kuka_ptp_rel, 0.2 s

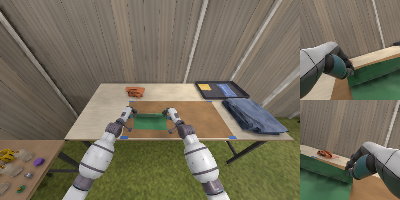R joints 7 16 -11 106 26 -23 8, 675 -127 888, 58 39 -72, 78 0 63, 0, tips 21 53 153, 33 64 155, 6 63 154. L joints 9 20 -15 105 17 -21 21, 686 130 888, 58 -39 -72, -78 -1 -63, 0, tips 21 -54 153, 30 -66 156, 6 -63 155. Torso joints 564. Base. Head 0 42. Camera 117 0 1552, 74 0 -67, 0 -100 0

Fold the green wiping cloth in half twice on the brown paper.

R: PTP_REL {A1 -1.55, A2 0.13, A3 -0.06, A4 0.32, A5 -0.11, A6 0.90, A7 -0.12}
L: PTP_REL {A1 -1.66, A2 -0.13, A3 0.17, A4 0.49, A5 -0.39, A6 0.62, A7 -0.08}
